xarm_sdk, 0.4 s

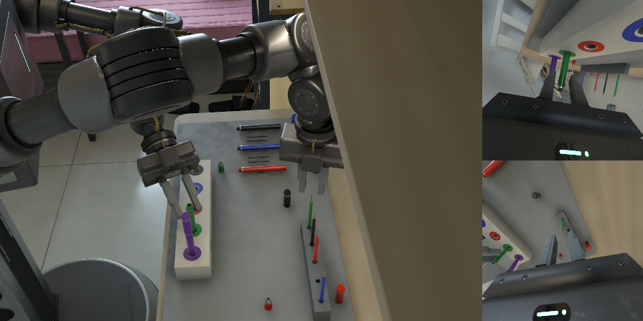R 625 -356 1067, 0 0 -100, 89 -46 0, 22. L 404 -291 1001, 20 -85 -49, 97 23 0, 26. Base. Camera 382 -942 1742, 14 70 -70, 97 -24 -4
right.set_servo_cartesian([625.1, -355.6, 1066.8, 179.9, 0.0, 62.9])
right.set_gripper_position(172)
left.set_servo_cartesian([404.3, -291.5, 1001.5, 179.9, 60.5, 103.3])
left.set_gripper_position(203)
base.move(0.0, 0.0, 0.0)

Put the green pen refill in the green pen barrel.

right.set_servo_cartesian([625.6, -354.9, 1062.2, 179.8, -0.1, 62.8])
left.set_servo_cartesian([404.6, -291.6, 1001.2, 179.9, 60.5, 103.3])
base.move(0.1, 0.0, 0.0)
